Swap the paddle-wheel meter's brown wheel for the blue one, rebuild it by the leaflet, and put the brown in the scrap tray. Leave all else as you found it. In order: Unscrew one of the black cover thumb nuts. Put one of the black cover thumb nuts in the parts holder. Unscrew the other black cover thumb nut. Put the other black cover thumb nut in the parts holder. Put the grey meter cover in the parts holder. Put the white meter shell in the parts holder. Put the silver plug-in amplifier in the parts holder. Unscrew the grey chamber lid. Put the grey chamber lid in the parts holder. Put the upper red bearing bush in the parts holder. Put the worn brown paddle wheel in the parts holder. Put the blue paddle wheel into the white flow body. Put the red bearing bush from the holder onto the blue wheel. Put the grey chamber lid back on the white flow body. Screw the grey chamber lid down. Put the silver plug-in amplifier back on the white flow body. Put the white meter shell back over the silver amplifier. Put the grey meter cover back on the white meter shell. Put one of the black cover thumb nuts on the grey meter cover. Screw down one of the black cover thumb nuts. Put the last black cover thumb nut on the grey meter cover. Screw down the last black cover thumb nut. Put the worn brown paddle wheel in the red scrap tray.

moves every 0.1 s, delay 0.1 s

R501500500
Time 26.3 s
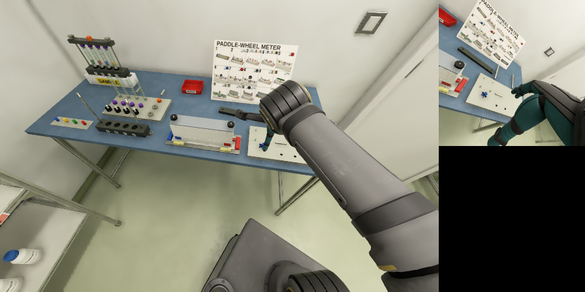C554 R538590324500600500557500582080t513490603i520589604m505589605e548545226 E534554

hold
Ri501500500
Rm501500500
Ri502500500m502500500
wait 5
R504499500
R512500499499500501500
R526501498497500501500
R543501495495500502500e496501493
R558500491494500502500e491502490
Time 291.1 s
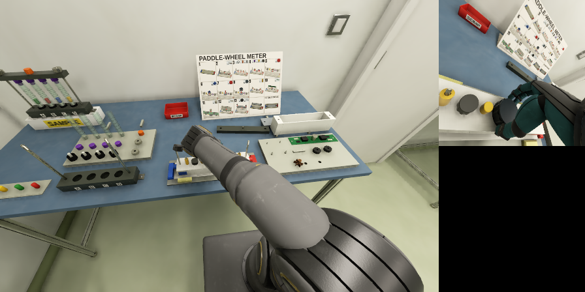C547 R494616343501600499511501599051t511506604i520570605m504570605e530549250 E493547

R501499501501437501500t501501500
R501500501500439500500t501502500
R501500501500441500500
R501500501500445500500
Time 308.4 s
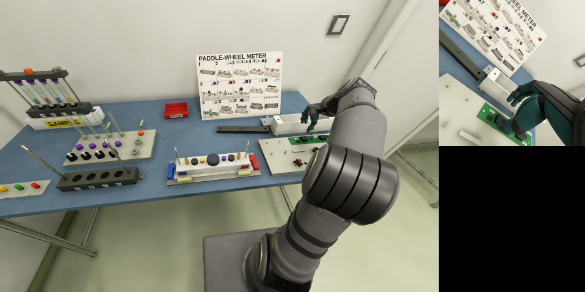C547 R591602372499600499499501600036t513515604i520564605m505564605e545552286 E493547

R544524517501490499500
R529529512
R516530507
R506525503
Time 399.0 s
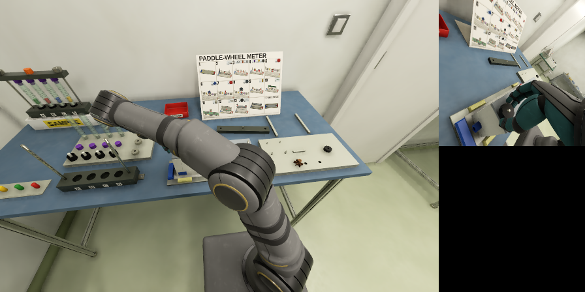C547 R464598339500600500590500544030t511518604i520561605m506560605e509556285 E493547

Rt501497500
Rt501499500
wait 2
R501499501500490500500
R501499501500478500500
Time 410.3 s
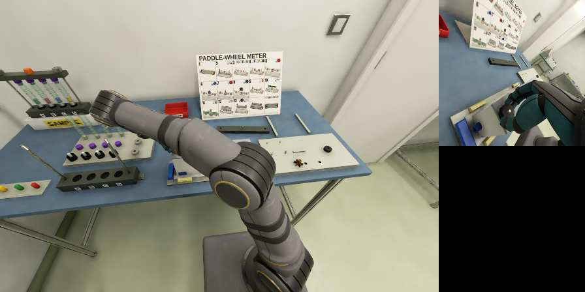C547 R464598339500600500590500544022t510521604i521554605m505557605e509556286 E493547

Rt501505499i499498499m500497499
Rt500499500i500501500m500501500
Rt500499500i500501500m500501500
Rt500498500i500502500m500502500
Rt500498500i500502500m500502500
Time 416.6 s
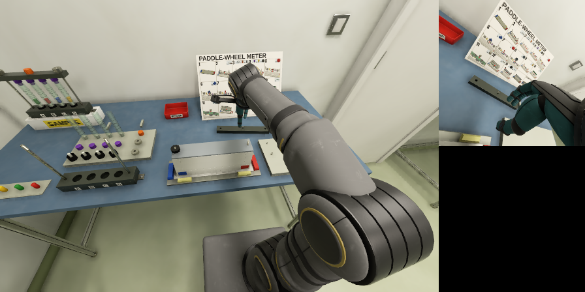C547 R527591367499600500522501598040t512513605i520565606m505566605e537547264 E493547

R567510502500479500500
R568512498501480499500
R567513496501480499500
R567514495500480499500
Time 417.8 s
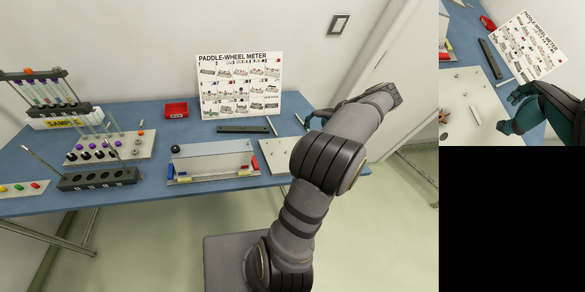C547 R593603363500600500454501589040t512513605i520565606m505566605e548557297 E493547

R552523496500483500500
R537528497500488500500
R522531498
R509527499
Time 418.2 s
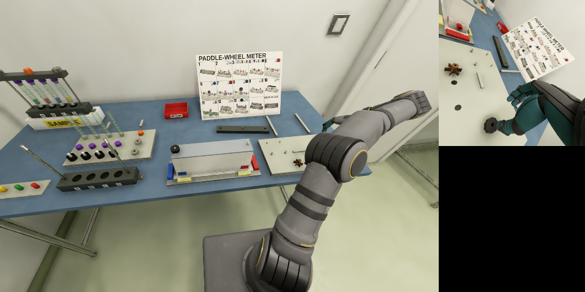C547 R610611361500600499438500579040t512513605i520565606m505566605e562568304 E493547

R502521500
R500512500
R499507501
hold
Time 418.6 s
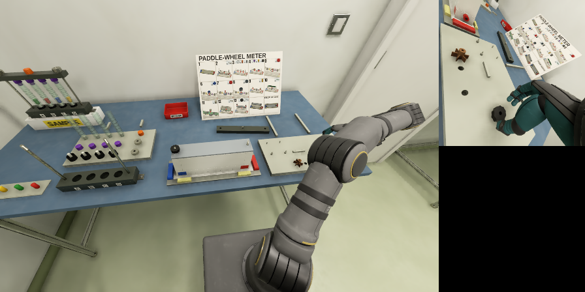C547 R611618361500600500438500578040t512513605i520565606m505566605e562569305 E493547

hold
R500500500
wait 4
R499499500
hold
hold
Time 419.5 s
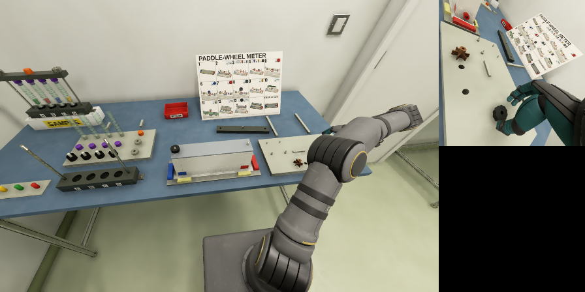C547 R611618361500600500438500578040t512513605i520565606m505566605e562569305 E493547

hold
R499506500
R499512500
R499515501
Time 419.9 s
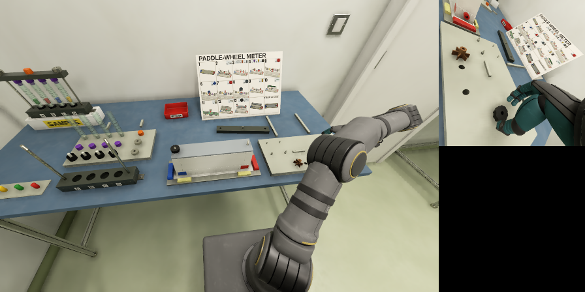C547 R611620361500600500438500578040t512513605i520565606m505566605e562569305 E493547

R499512501
R499508501
R500505500
hold
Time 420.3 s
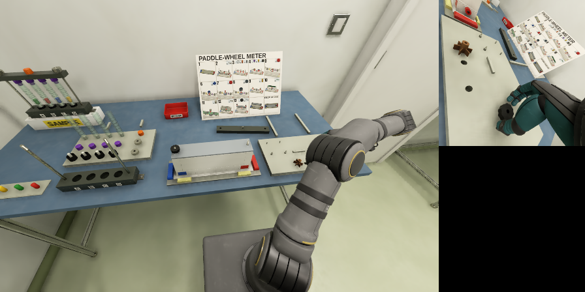C547 R611624361500600500438500578040t512513605i520565606m505566605e562569305 E493547

hold
hold
Rt500506500i500494500m500495500
hold
Ri500494500m500495500
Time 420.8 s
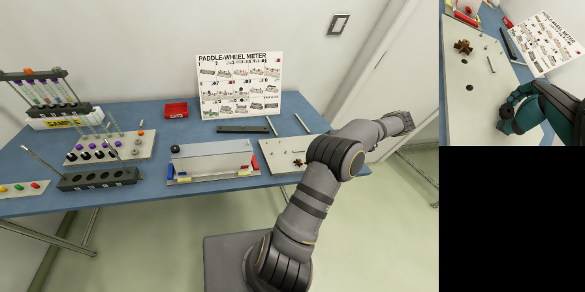C547 R611624361500600500438500578033t512516605i520561606m505563605e562569305 E493547

Rt500505500i500493500m500495500
Rt500505500i500494500m500495500
Rt500502500m500495500
Rt501500500i500499499m500495500
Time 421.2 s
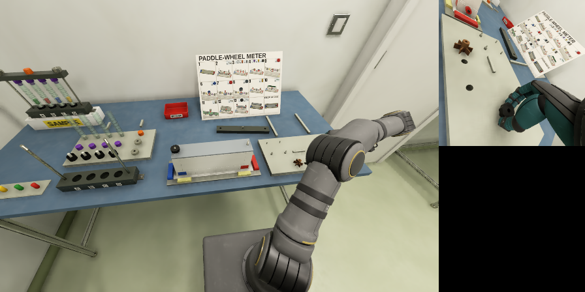C547 R611624361500600500438500578025t512519605i520557606m505558606e562569305 E493547

Rt501506499i500495499m500498499
Rt501514497i499492498m500496498
Rt502522494i499489497m500494497
Rt502522493i498489497m499492497
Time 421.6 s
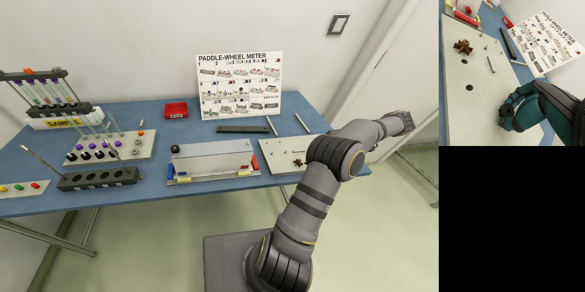C547 R611624361500600500438500578023t512520605i520555606m506556605e562569305 E493547

Ri498488497m499491497
R499496500
R499490500t502520494i498487496
R498480500
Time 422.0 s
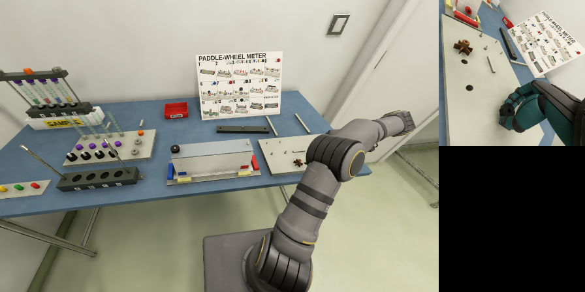C547 R611623361500600500438500578022t512521604i520556606m505557605e561569305 E493547

R497470500
R487463498500503500500e486486493
R470462496500507500500
R452466493500512500500
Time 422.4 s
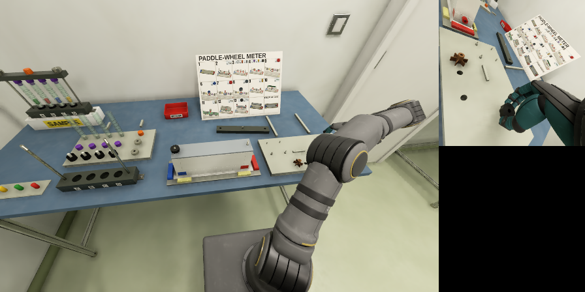C547 R607612361500600500440501580022t512521604i520555606m505557605e557564303 E493547

R441472490500514500500
R437477488500515500500
R435480488500515501500
R435481489500515501500
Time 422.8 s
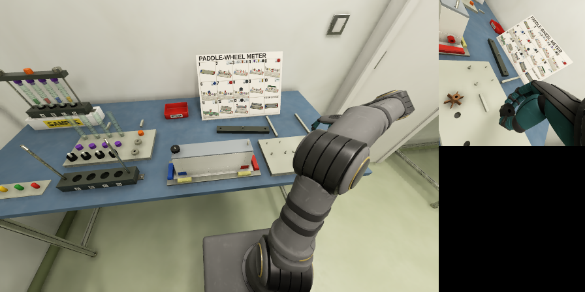C547 R587603357501600500455500589022t512521604i520555606m505557605e542551284 E493547

R435480489500514501500
R436480489500514500500
R436479489500514500500
R436479490500515500500
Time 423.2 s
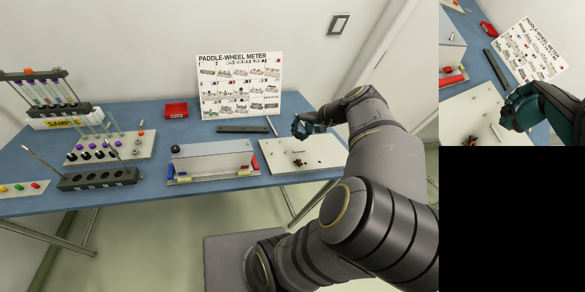C547 R561596353501600500473500596021t512521604i520554606m505557605e542548258 E493547

R436480490500516501500
R445484491500510501500
R461489493500499501500
R477494496499487501500
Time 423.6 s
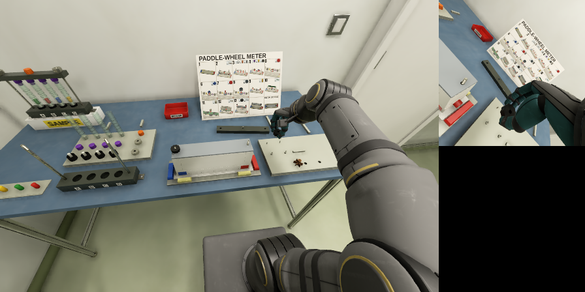C547 R544591350501600501481499598021t512521604i520553606m505557605e541550247 E493547

R486497498499479501500
R490498499499476500500t502514496i499493498m501493497
R491498500500476500500
R491498499500476500500
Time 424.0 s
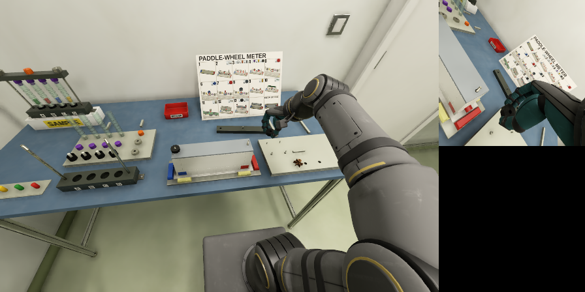C547 R540590349500600500455500589022t512521604i521553606m506557605e544549250 E493547

R491498499500476501500i498493498
R491499499500476501500
R491499499500476500500
R491499499500477500500
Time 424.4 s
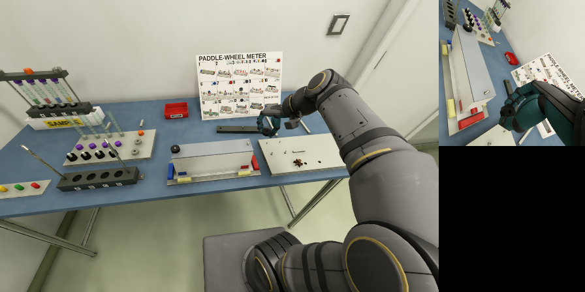C547 R537590349500600500434500576022t512520604i520554606m506557605e545549254 E493547

R491498499500477500500
R491499499499477500500
R491499500499476500500
R492499500500476500500
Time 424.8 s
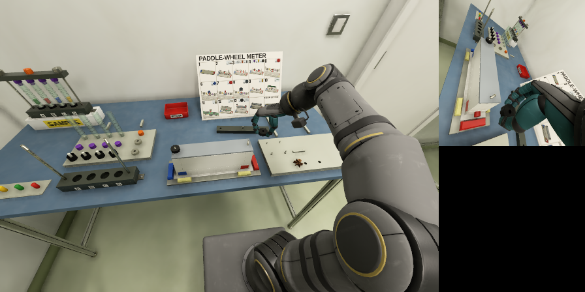C547 R534589348500600500416500555022t512520604i520554606m506557605e544548260 E493547

R492499499500476500500
R492499499500476500500
R492499499499476500500
R492499499499477500500
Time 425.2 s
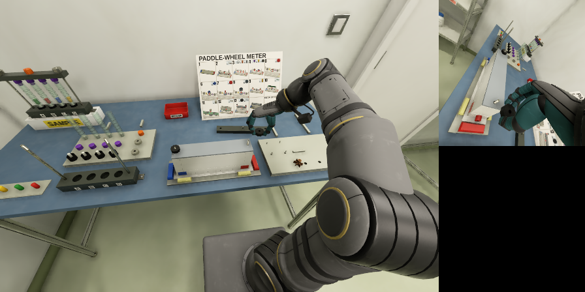C547 R531589348500600500403500525022t512520604i520554606m506557605e540547267 E493547

R492499499500477501500
R491499499500477501500
R492500499500476500500
R492500499499476500500
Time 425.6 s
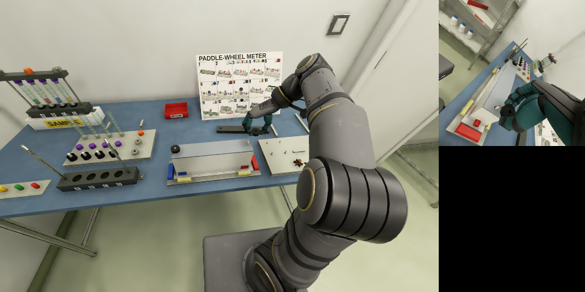C547 R528588347500600500400500501022t512520604i520554606m506557605e536548274 E493547

R492500499500476500500
R493500499500477500500
R494501499500479500500
R495502499499481500500
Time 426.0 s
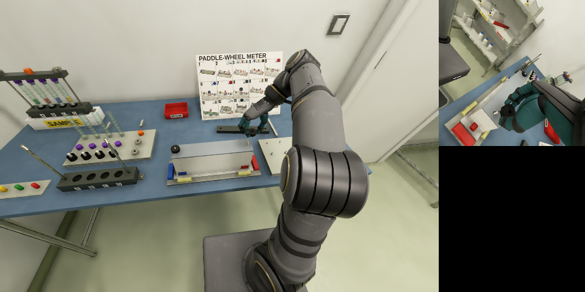C547 R526588346500600501404500474022t512520604i520554606m506557605e533549281 E493547

R495504500499485500500
R496506500500489500500
R497510500
R498510500
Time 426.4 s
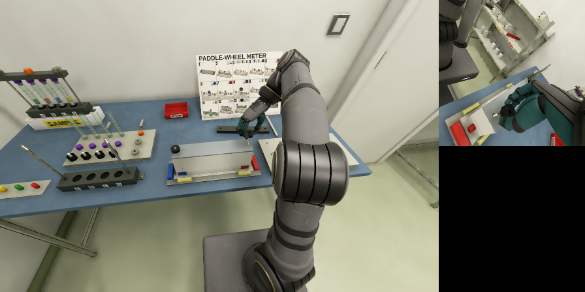C547 R524590346500600500409500460022t512520604i520554606m506557605e531550284 E493547

R499508500
R500504500
hold
hold
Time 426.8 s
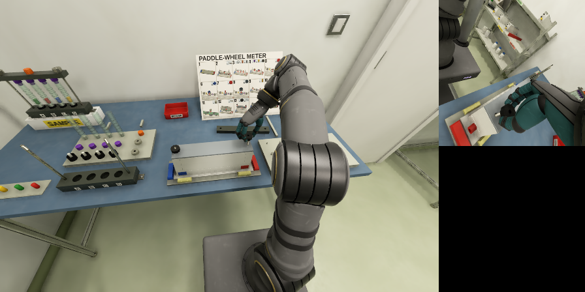C547 R524593346500600500409500460022t512520604i520554606m506557605e531550283 E493547

hold
R501500499
R502501497
R503502497
R503503498
R502505499
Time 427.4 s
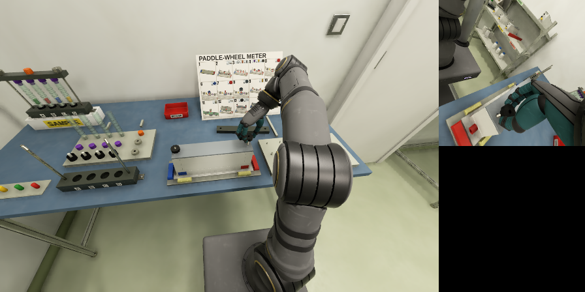C547 R524593345500600500409500460022t512520604i520554606m506557605e532550282 E493547

R501506500
R500506500
R500506501
R500507500t503515497
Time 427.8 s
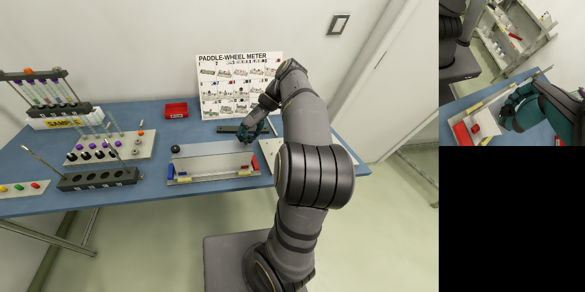C547 R524595345500600500409500460022t512520604i520554606m506557605e532550282 E493547

R500507500
R501506500
R501504501t501514496i499493498
hold
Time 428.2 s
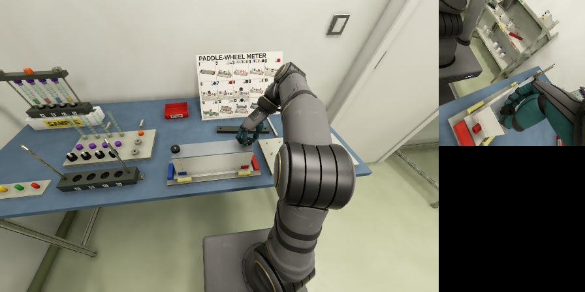C547 R524597345500600500409500460020t514522605i520553605m506556605e532550282 E493547

Rt500515496i499492498m499493498
hold
Rt499515496i499493498
Rt500516496i498492498
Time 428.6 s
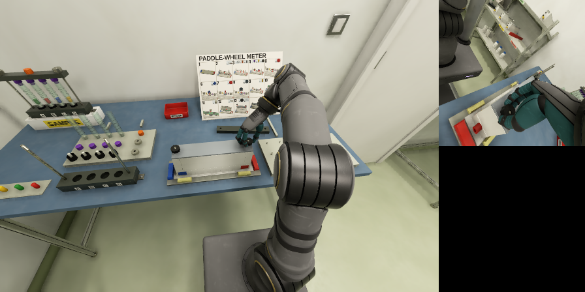C547 R524598345500600500409500460021t514521605i521553606m505557605e532550282 E493547

Rt500508498i499496499m500496499
Rt501500500i499500500m501500500
Rt500499500i500501500m500501500
Rt500499500i500502500m500502500
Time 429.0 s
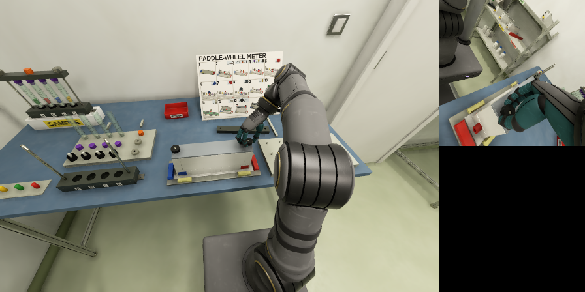C547 R524597345500600500409500460023t514520605i520554606m505557605e532550282 E493547

Rt500498500i500502500m500502500
Rt500497500i500503500m500503500
Rt499494500i500510499m500507500
Rt499496500i500509499m500505500
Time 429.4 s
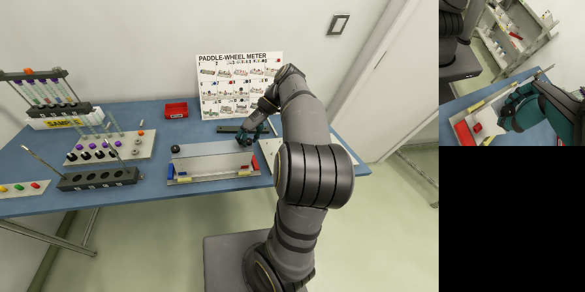C547 R524598345500600500409500460028t514517605i520557606m505560605e532550282 E493547

Rt499498500i500506500m500502500
hold
R500499501i500499500
R500499502t500503500
R499499503t500507500i500494500m500495500
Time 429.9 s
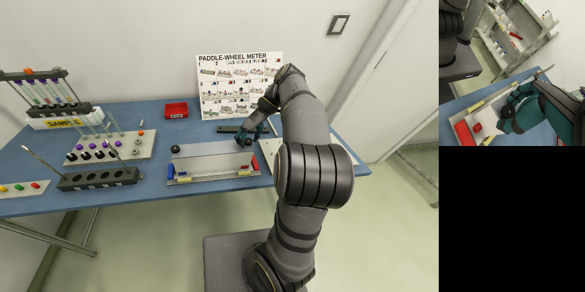C547 R524598345500600500409500460036t513515605i520564605m505563605e531550282 E493547

R499499504
R499499503500507500500t500506500i500495500m500495500
R500500502500518500500t499500500i499494500m500495500
R500500501500535500500i500494500m500495500
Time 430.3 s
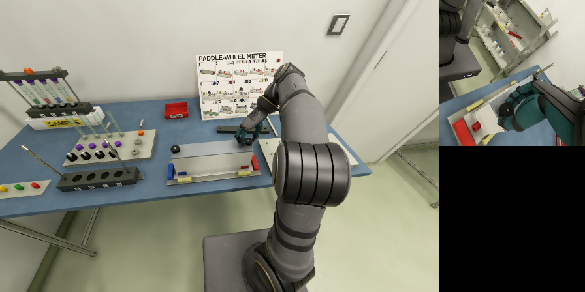C547 R524597346500600500404500470026t513519605i520557606m505557605e532550282 E493547

R500500500500551500500i500499500m500495500
R501499500500562500500t500506499i499497499m500499499
R501500500500567501500t502515497i499494498m500497498
R501499501500569501500t503521494i498490497m500493497
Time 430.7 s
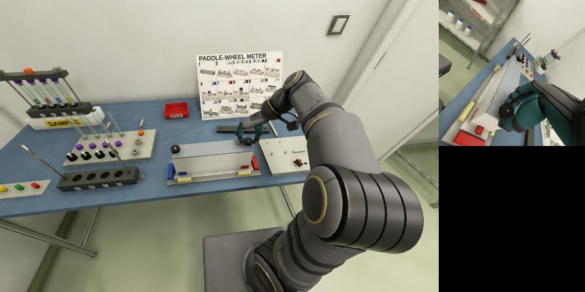C547 R524598346501600499405501531024t512520605i520556606m505556605e541547264 E493547

R500499501501569500500t504521494i498489497m500491497
R500499501501570500500t504521494m500491497
R500499501501569499500i498489497
R500499500501570500500
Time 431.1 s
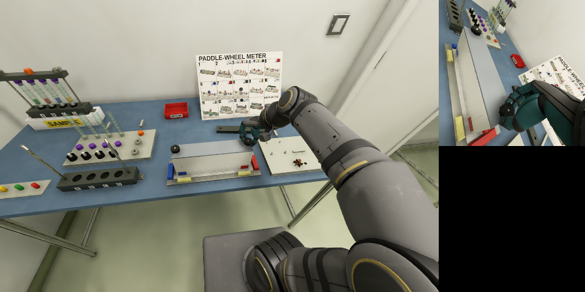C547 R524598346500600499457501590022t512521605i520556606m505556605e543550246 E493547

R499499501500569499500
R499499501500570499500
R499499501500570499500
R500499501501570499500
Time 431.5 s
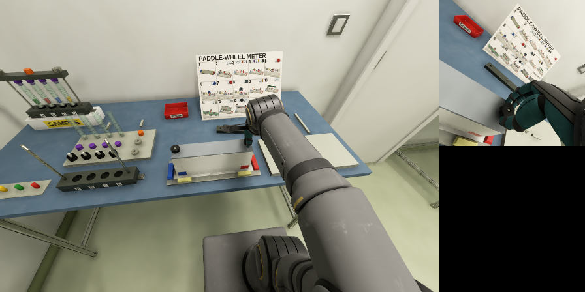C547 R524598346499600499537501593022t511521605i520556606m505556605e530550244 E493547

R500499501501570499500
R500499501500570499500
R499499501500570500500t505519494
R500499501500562500500t503509498i499495499m500495499
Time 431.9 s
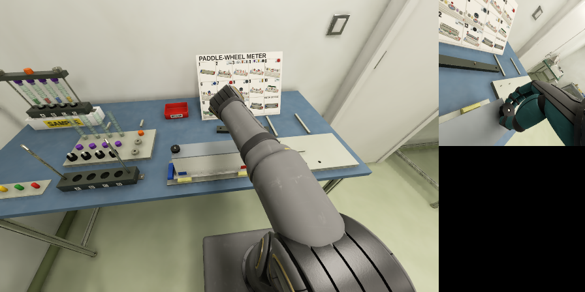C547 R524598346499600500596500527022t512522605i520556606m505556605e527548260 E493547

R500499501500551500500t500499500i500499500m500499500
R500499501499527499500i500501500m500501500
R500499501499501500500t500498500i500501500m500501500
R500500500499472500500t500498500i500502500m500502500
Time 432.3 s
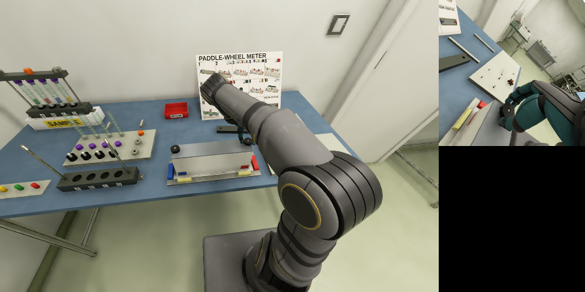C547 R524597346500600501600500496026t511520605i521558606m505559606e532548274 E493547

R500500500499451500500t500496500i500503499m500502499
R500500500499437500500t501495500i499506499m500506499
R501499500500432500500m500506499
R501498500500430500500i500503500m500503500
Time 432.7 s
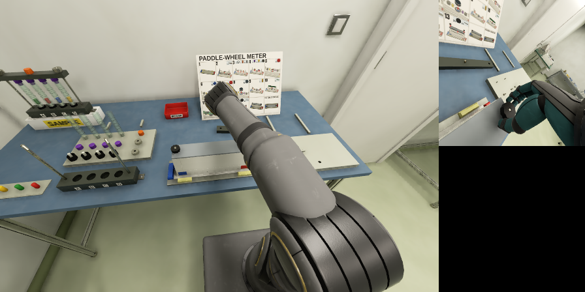C547 R524598346500600499582501557035t512516605i520563605m505563605e525549254 E493547

R501498501501430500500t501499500
R501499501501431501500
R502500501501431501500
R502500501500431501500
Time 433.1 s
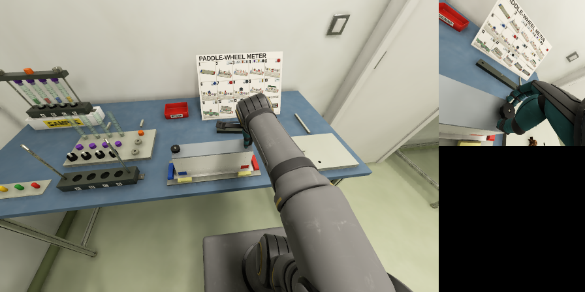C547 R524597346500600500514500599037t513515605i520564605m505564605e532551242 E493547

R501500501500430500500
R501500502500430500500
R500501502500430500500
R501501502500430500500
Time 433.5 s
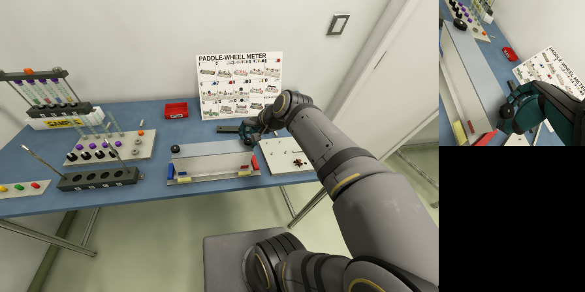C547 R524597346500600500430501571037t513515605i520564605m505564605e544549250 E493547

R500500501500430500500
R500500501500430500500
R500499501500430500500
R500500501499437501500
